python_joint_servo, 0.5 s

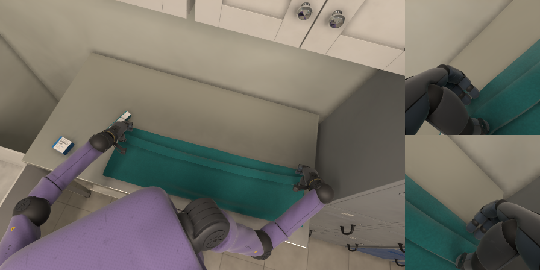R joints -27 24 91 86 53 -77 -36, 16 -747 33, 0 0 -100, 72 -69 0, 37, tips 17 14 106, 26 67 106, 7 67 106. L joints 70 -12 -91 47 49 -34 29, 552 -170 33, 12 -10 -99, -69 70 -16, 35, tips 17 -14 106, 26 -65 106, 7 -65 106. Torso joints 431. Camera 20 -188 1034, 34 -26 -91, -48 -87 7
right.servo_j([-0.478, 0.415, 1.587, 1.499, 0.930, -1.341, -0.627])
right.gripper.move(0.037)
right.move_thumb(0.017, 0.014, 0.106)
right.move_index(0.026, 0.067, 0.106)
right.move_middle(0.007, 0.067, 0.106)
left.servo_j([1.216, -0.205, -1.590, 0.823, 0.854, -0.600, 0.501])
left.gripper.move(0.035)
left.move_thumb(0.017, -0.014, 0.106)
left.move_index(0.026, -0.065, 0.106)
left.move_middle(0.007, -0.065, 0.106)
torso.move(0.431)

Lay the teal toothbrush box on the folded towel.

right.servo_j([-0.457, 0.443, 1.583, 1.471, 0.911, -1.344, -0.630])
right.gripper.move(0.040)
right.move_thumb(0.017, 0.012, 0.106)
right.move_index(0.026, 0.068, 0.106)
right.move_middle(0.007, 0.068, 0.106)
left.servo_j([1.208, -0.225, -1.582, 0.777, 0.850, -0.549, 0.488])
left.gripper.move(0.040)
left.move_thumb(0.017, -0.012, 0.106)
left.move_index(0.026, -0.068, 0.107)
left.move_middle(0.007, -0.069, 0.106)
